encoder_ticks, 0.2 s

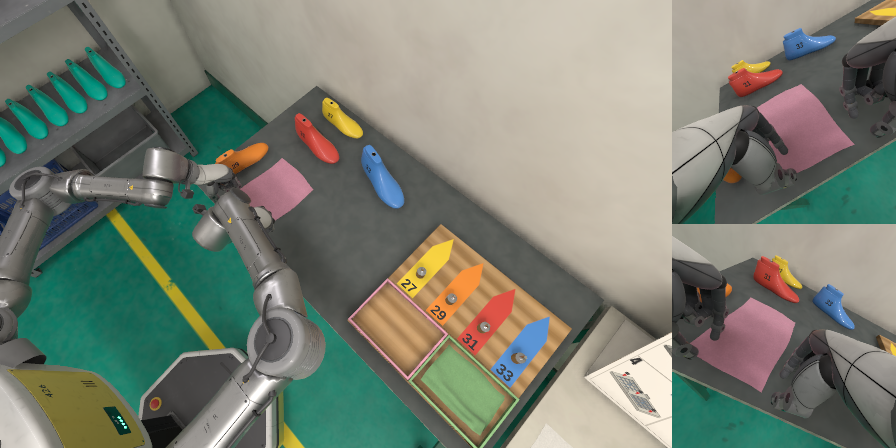R joints 97 27 -88 84 -109 67 -85, 625 99 58, -12 18 -98, 98 -14 -14, 13, tips 15 30 134, 17 71 135, 7 48 81, -11 43 71. L joints 52 63 -49 116 62 -72 58, 645 233 58, -16 -16 -97, -98 14 14, 13, tips 15 -30 134, 16 -71 135, 7 -47 80, -11 -43 71. Torso joints 603. Base. Camera 514 -379 978, 26 31 -91, 65 -76 -7
3153,2357,1044,3001,811,2813,1082,13,15,30,134,17,71,135,7,48,81,-11,43,71,2636,2760,1493,3370,2748,1233,2704,13,15,-30,134,16,-71,135,7,-47,80,-11,-43,71,603,0,0,2048

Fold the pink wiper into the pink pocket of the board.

3147,2325,1041,2976,799,2809,1093,13,15,30,134,17,71,135,7,47,81,-11,43,71,2613,2776,1497,3362,2748,1256,2682,13,15,-30,134,16,-72,135,7,-47,80,-11,-43,72,603,0,0,2048
